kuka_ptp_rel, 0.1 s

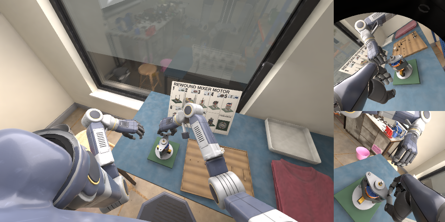R joints -28 38 -9 61 40 -84 -68, 426 146 134, 0 0 -100, -25 97 0, 0, tips 16 37 105, 20 57 108, 6 45 72, -10 41 64, -22 40 57. L joints 48 8 -2 99 52 -114 -89, 350 286 154, 10 -18 -98, -46 87 -21, 19, tips 15 -30 125, 21 -64 125, 4 -65 126, -12 -65 122, -28 -67 109. Torso joints 708. Base. Camera 105 28 764, 60 22 -77, 34 -94 0

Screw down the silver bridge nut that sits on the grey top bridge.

R: GRIP(0.5)
R: SET_thumb({thumb_x -0.2, thumb_y -5.6, thumb_z 2.3})
R: SET_index({index_x -1.2, index_y 4.7, index_z 1.1})
